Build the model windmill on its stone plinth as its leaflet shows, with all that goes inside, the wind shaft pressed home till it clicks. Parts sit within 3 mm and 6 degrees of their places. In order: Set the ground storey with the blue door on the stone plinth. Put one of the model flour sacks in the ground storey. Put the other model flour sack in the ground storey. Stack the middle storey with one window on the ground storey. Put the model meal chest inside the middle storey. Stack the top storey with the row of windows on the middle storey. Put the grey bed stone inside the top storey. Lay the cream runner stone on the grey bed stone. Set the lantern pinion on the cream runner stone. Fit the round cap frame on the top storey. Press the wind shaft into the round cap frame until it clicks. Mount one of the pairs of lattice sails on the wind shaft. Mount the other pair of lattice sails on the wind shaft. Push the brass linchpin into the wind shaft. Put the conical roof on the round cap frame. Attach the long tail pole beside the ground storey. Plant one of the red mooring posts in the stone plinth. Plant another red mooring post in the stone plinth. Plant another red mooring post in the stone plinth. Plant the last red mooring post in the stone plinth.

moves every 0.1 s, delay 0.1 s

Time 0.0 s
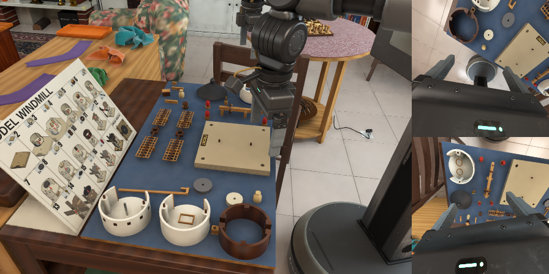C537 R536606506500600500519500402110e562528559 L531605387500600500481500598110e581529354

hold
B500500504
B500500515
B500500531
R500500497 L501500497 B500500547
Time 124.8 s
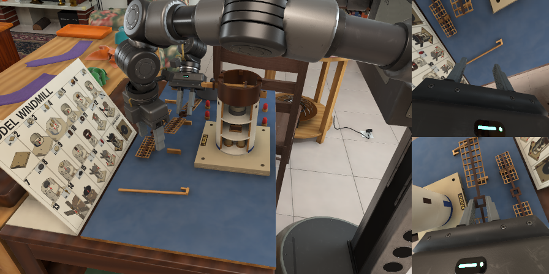C537 R484638464488575435405509529024e545565534 L468621407504599511570505429060e518537370

R520438509471512491500 L518461544524477484500
R519438509470511489500 L517462543525476481500
R519438510470509489500 L517463542525477479500
R520437510470507488500 L516461541524478476500
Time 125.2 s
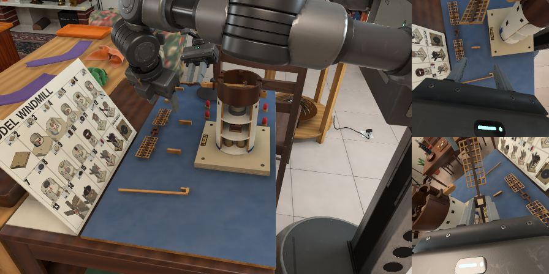C537 R493610468482543412414536536024e562571560 L476604427518585549592503460060e519539361

R521436512471506488500e534518531 L517461541524480474500
R521438512473505489500e530515526 L516460541523482472500
R519443512477503490500e526513520 L516460540522484471500
R516454510482501492500 L516458540522486469500
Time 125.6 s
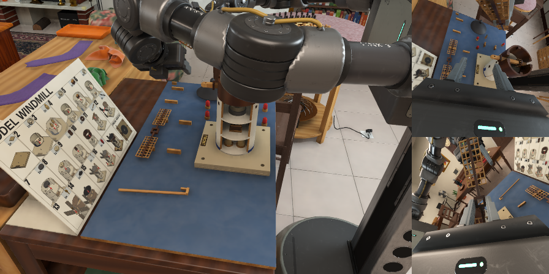C537 R501586472479513403423559525024e574577571 L483588443529557577595476482060e518550356

R511470507489500496500 L517457540521488469500
R506485503494500498500 L516458540519491470500
L516460540517494473500
L515471538513496479500
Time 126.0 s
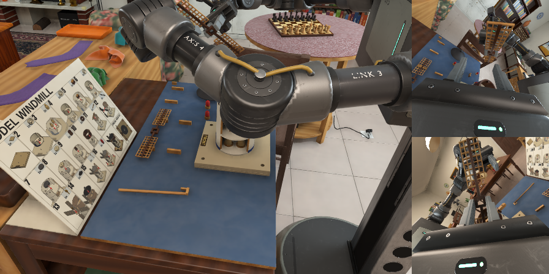C537 R504578474479503402426564518024e578578573 L489573457533527590583447485060e518562356

R500500501 L513485535509498487500
L510496528505499494500
L506500519
L503500510
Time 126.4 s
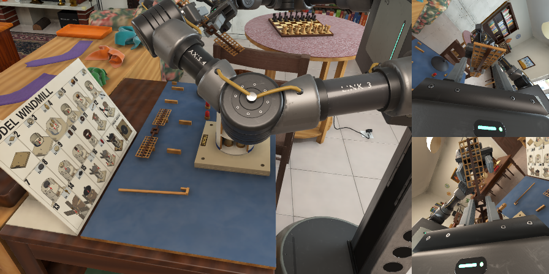C537 R504578474479503402426565518024e578579573 L494567470534512593574436481060e518573365

hold
hold
L501500500
hold
L500500500500500500460
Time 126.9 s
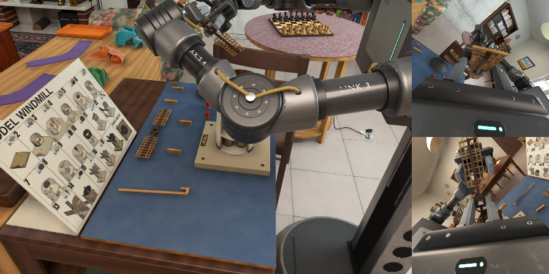C537 R504578474479503402426565518024e578579573 L494567471534512593574436481060e518574365

L500500500500500500460
L500500500500500500460
hold
L500500500500500500460
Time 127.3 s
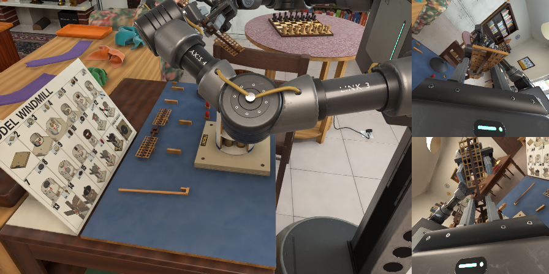C537 R504578474479503402426565518024e578579573 L494567471534512593574436481042e518574365

L500500500500500500490
L500500499500500500490
L500500499500500500490
hold
L500500500
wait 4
R501500500500500501519
hold
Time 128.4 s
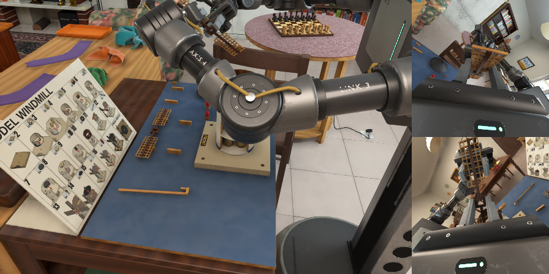C537 R504578474479503402426565518024e578579573 L494567471534512593574436481041e518574365

hold
hold
R501500506501500499500
R504500517502500499500
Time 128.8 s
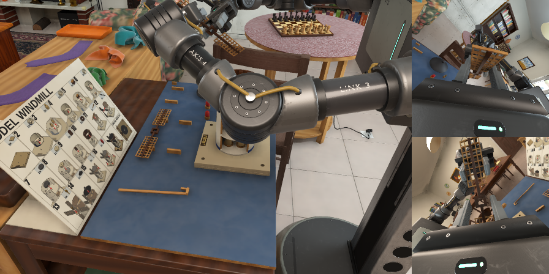C537 R504578474479503402426564518043e578578573 L494567471534512593574436481041e518574365

R514502525508500498500
R528506528520500496500
R539509526530500494500
R543511523535500494500
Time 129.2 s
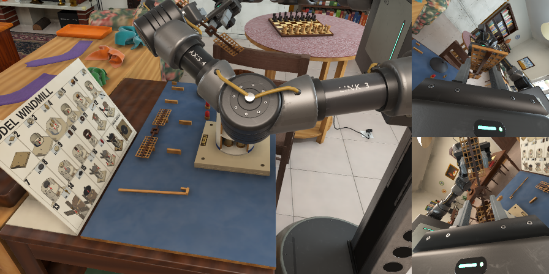C537 R511579484479521405429563530043e586567581 L494568471534512593574436481041e518574365

R542513520537499493500 L498505495500498498500
R540513520539499492500 L491515489499493495500e505516485
R538512521539500492500 L483527482499486490500e510532475
R539510521540500492500e484446484 L476536475499479485500
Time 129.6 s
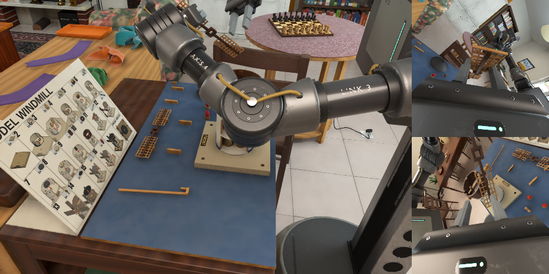C537 R528584492484566427435548558043e587548582 L492571469529512595572432486041e520580360

R541509522540500492500e483439477 L473541471500474481500
R542508523539499492500e486431471 L473541470502472479500
R542508525536499493500e490432467 L474541470504471478500
R540507525532500493500e493439466 L475540471506470478500
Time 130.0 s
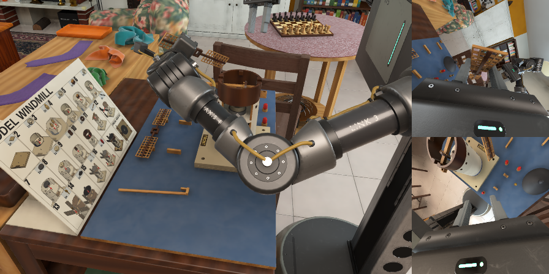C537 R545588501493595470439520576043e582524572 L481587458497508600552415509041e531602348

R532506521525500495500e494454470 L481540470509470479500
R522506514516500496500e496470478 L491541468511470479500
R511504507508500498500e498485488 L507534470512473481500
R505502503 L525523477513476484500
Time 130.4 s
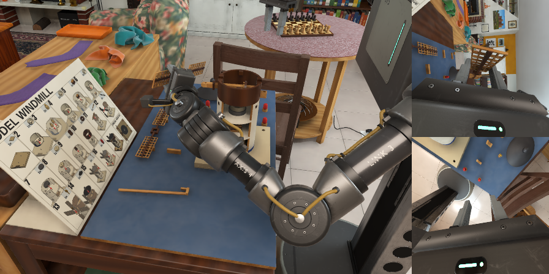C537 R555590507499600497439501580043e581512565 L474601447464504593524404514041e545618343

L535512485512480488500
L535504490509485491500
L527500494506491495500
L517499498
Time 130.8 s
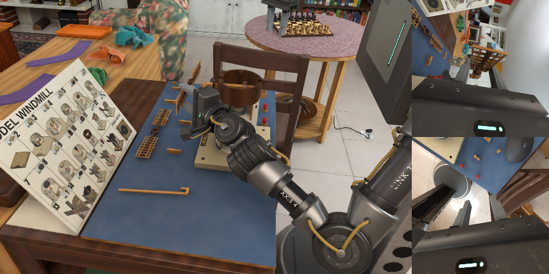C537 R557591508499600500440500580043e581510564 L486608439439501579502400503041e567634341

L509500500
hold
hold
hold
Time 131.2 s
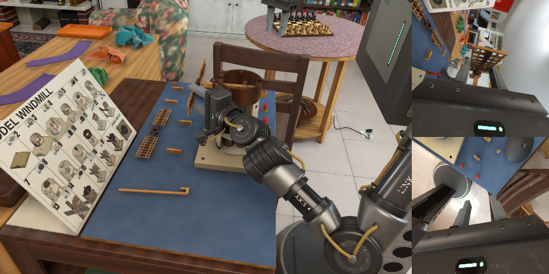C537 R556591508499600500439500580043e581510564 L490608438437500577501400500041e572637341

hold
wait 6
L501500499
L503499499500499501500
L505499499
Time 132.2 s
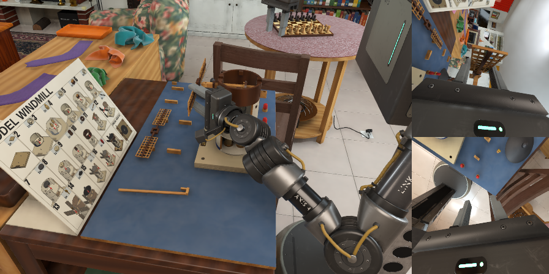C537 R556591508499600500439500580043e581510564 L490608438437500577501400500041e572637341

L506499500
L506500500501500500500
L505500500
L505500499
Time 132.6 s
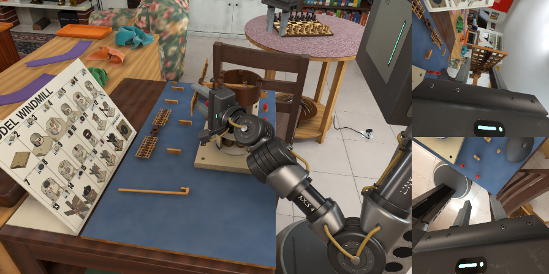C537 R557591508499600500439500580043e581510564 L492608438436499577502400500041e574638341

L506500499
L506500499
L506500499
L506500499
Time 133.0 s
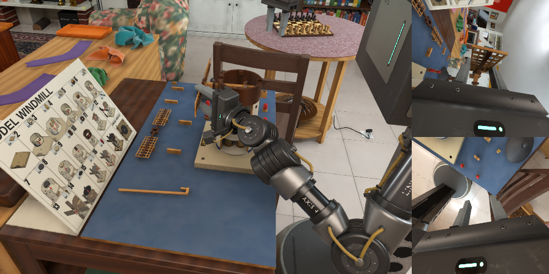C537 R557591508499600500439500580043e581510564 L495608437436499577501400500041e576639341

L506500499
L505500500
L505500500
L506500500
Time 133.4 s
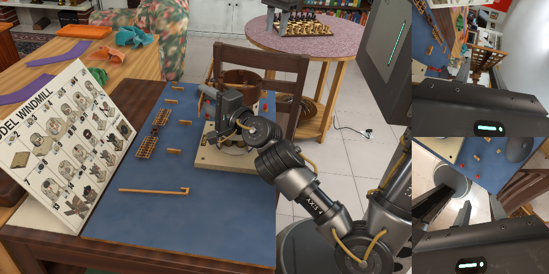C537 R557591508499600500439500580043e581510564 L497608437436499577501400500041e578639340

L506499499
L506499499
R500500500 L505500499
L504500499
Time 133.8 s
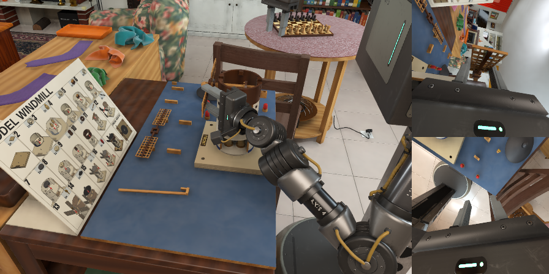C537 R556591508499600500439500580043e581510564 L499608437436499577501400500041e579640340

hold
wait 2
L500500500500500500519
hold
hold
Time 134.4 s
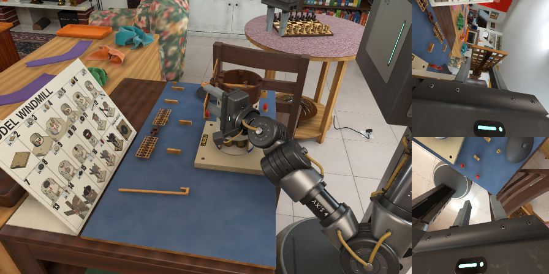C537 R556591508499600500439500580043e581510564 L500608436436499577501400500041e580640339

hold
hold
hold
R496497498500499500500e501495497 L504500496
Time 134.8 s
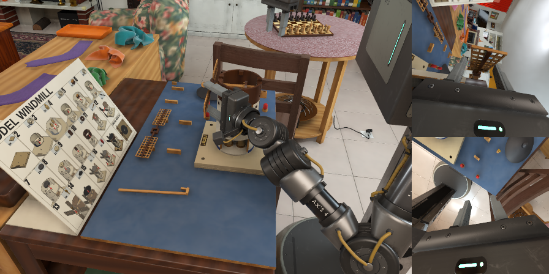C537 R556591508499600500439500580043e581510564 L500608436436499577501400500060e580640339

R487491494499498501500e503485491 L513500486
R473486487496496502500e503478484 L519501476494500504500
R456486479494493504500e493485481 L520502471481501511500
R444489473493490505500e482496479 L515504471470502518500
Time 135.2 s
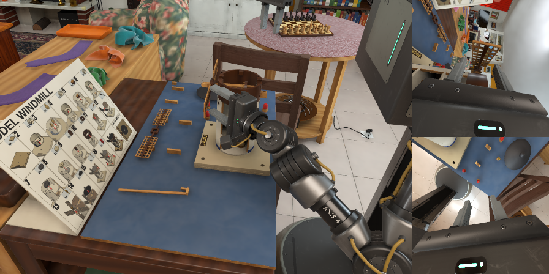C537 R549587505498600496436501577043e582505560 L505608430436501577505400506060e583639334

R437493472492489505500e476505480 L508506474465503521500
R435497473490488506500e474510481 L503507476464505521500
R437504473490487508500e472520485 L501506477464507521500
R440513473490486509500 L500507477465509520500
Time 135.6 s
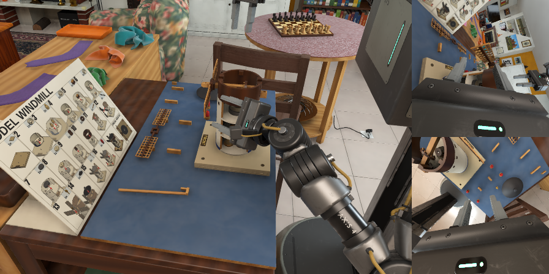C537 R524585494492598484425505566043e573506552 L508610419437519575534419548060e580628318

R442523473490486510500 L498507478465511520500
R444531474489486510500 L496507478465513520500
R447538476489487511500 L495507480465514519500
R451542478490487512500 L494507481466516519500
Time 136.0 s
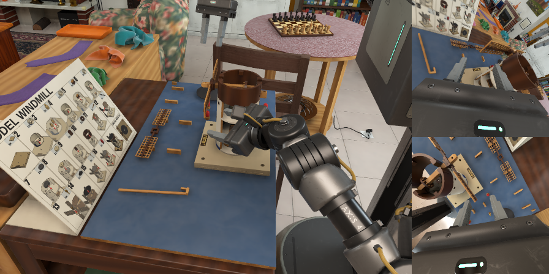C537 R501594484485594469413502549043e561517546 L507613410441536572562464570060e571613306

R455545479490487513500 L493506482467518518500
R457548480491487513500 L492507483467520518500
R459550481491488513500 L490507484467521517500
R459551481492489513500 L488507486468522516500
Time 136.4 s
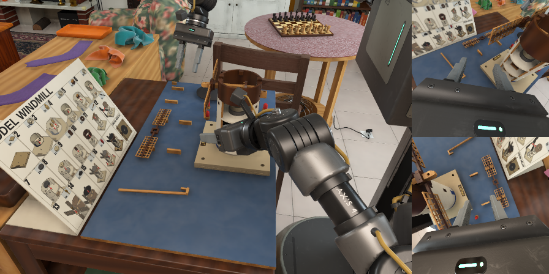C537 R483612476477586454406492533043e552534542 L504616403446552566582514556060e563601303

R460551482492490512500 L487506489469523515500
R462550482493491511500 L486506491470525514500
R466546484494493510500 L485506493470527514500e472476512
R471541486495495509500 L484506495471528513500e471466510
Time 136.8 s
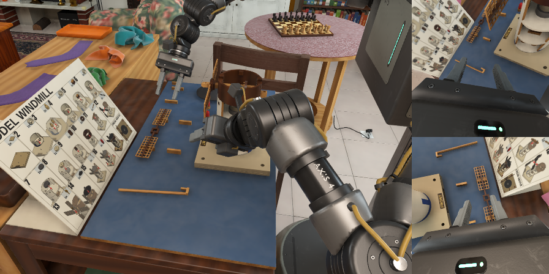C537 R467632470472577443404480521043e545554533 L499619399453568557586548513060e553593306

R479534489496496507500 L484505497472529512500e471461510
R487527492498497505500 L484505498473530511500e472459512
R493518494 L485504499474532510500e473460516
R497511497499500501500 L485504500475533508500e474460519
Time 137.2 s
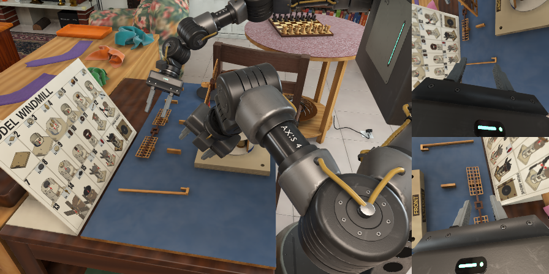C537 R459645465469572438405473516043e542571519 L491621398463581545567557453060e539575312

L484504501476534507500e474461524
L483504502477535506500e476461526
L484504503478536505500e477466530
L484503503479537504500e478466533
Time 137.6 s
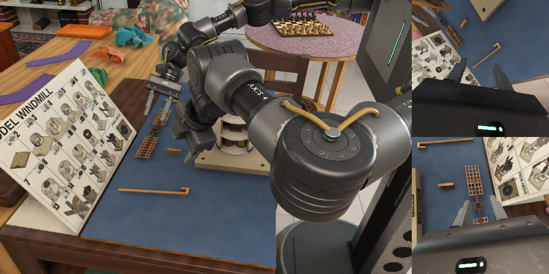C537 R458646465468572438405473517043e542572518 L485623399474591533529540413060e530560323

L483504503480538503500e480469536
L482503504482538502500e481469541
L482504504483538500500e483471544
L480502505484539499500e484469551
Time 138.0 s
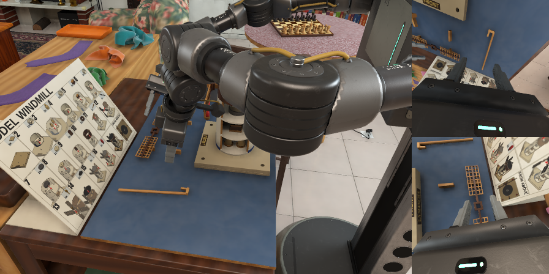C537 R458646465468571438405472517043e542572518 L477624400485597519478516404060e522548338

L480504504485540498500e486477555
L478504504487539497500
L478507502488536495500
L481507500491530495500
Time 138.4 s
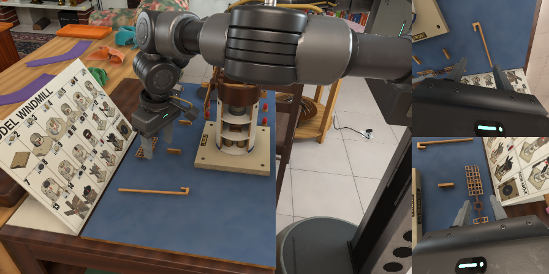C537 R458646465468572438405473517043e542572518 L469627402497600505432502427060e518541361

L487506499494521497500
L494504498497512499500
L498502498
hold
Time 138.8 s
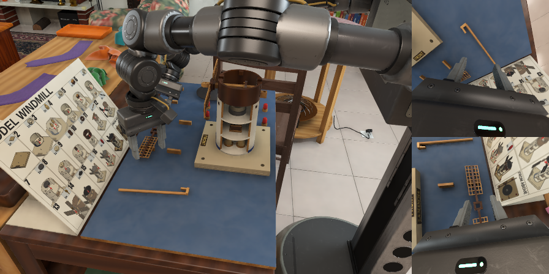C537 R458646465468572438405473517043e542572518 L465628402500600500418500443060e517542372

hold
hold
R501508500500500500491
R501517500
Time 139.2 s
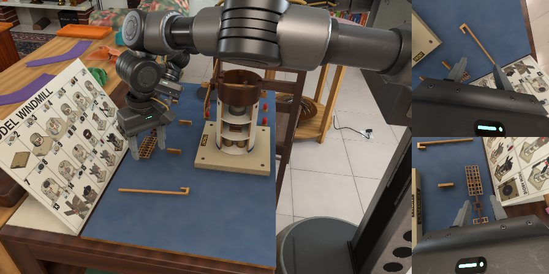C537 R458647465468572438405473517043e542573518 L465628401500600500418500443060e517543372

R501526499
R500528499
R500523500
R500514500
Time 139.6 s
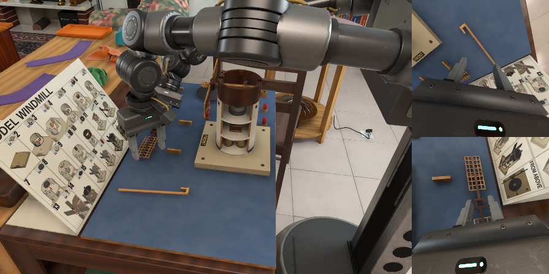C537 R458657465469572438405473516034e543581511 L465628401500600500418500442060e517543372

R500506501
hold
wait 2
R500500500500500500466
hold
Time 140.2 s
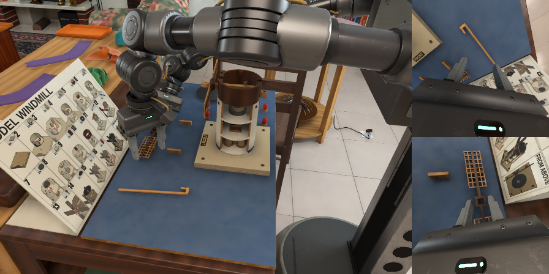C537 R458659465468572438405473517034e543583510 L465628401500600500418500442060e517543372

hold
hold
R500493500499501499500
R500482500498504497500
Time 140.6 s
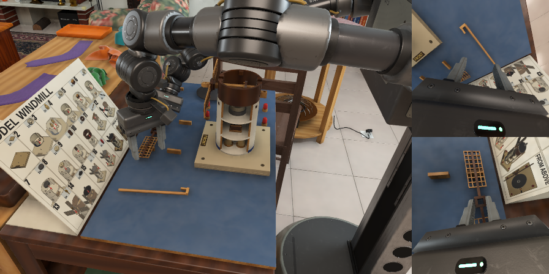C537 R458659465469572438405473517025e543582510 L465628401500600500418500442060e517543372

R501469500494509491500
R502461499488516483500
R503457497484521476500
R504459495482524472500
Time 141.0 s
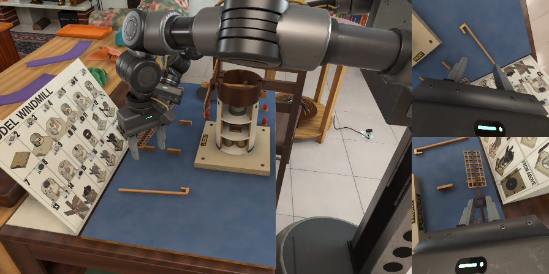C537 R459649465469570435406486530025e542576517 L465628401500600500418500442060e517543372

R505462494483524471500 L501495501501496500500
R507466492483523470500 L503485504502490502500
R508466491483522470500 L506473509505481504500e504482477
R511469488483522469500 L510465514508472505500e507477468
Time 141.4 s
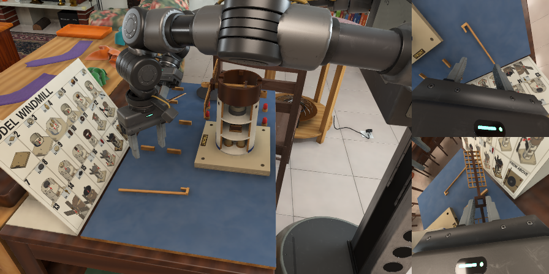C537 R461632462473563428428537559025e543570523 L466625403498600502424500435060e518539367

R513472486484521469500 L512463517511465505500e508481465
R514474484484521468500 L513464518513463505500e508487465
R515475482484520467500 L512467518514462503500e509487469
R515476482485520466500 L511467518515461502500e509487474
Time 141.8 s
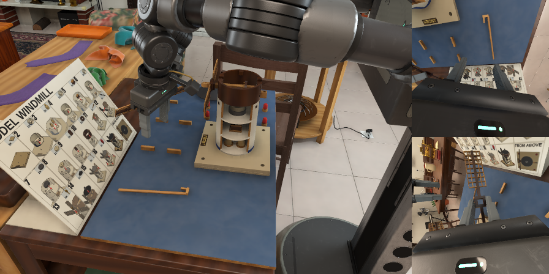C537 R466620456476557421472574561025e544571527 L471610409487598514461508408060e521532354

R516476482485518466500 L512469517516462500500e508493476
R517476481486518465500 L512469518518462499500e507498477
R518475480486517465500 L513472518519463498500e506501479
R519474478487516465500 L513473519520464497500e505502483
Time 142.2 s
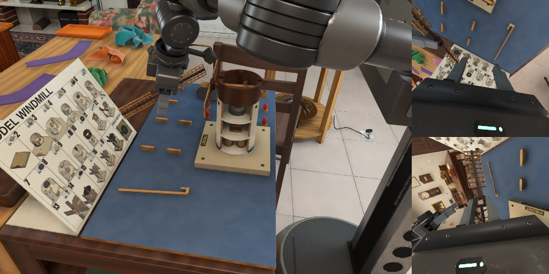C537 R472611449480550416525586545025e545576528 L476598416476593527513530406060e524530345

R520474478487515466500 L515474521521465496500e504503486
R520474478489513469500 L517475523522466495500e503503489
R517478481491510475500 L520477526523466494500e502502493
R511484487494506484500 L522480529524467492500
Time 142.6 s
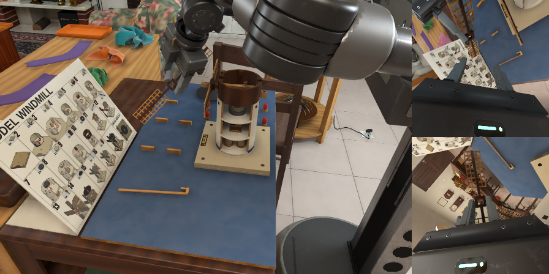C537 R479600440483543411568570521025e546581527 L482587425465585539555552435060e525531340

R506493493497503491500 L523485531523471492500
R502496498 L522489533522474492500
L515498531517481494500
L503509525510489496500
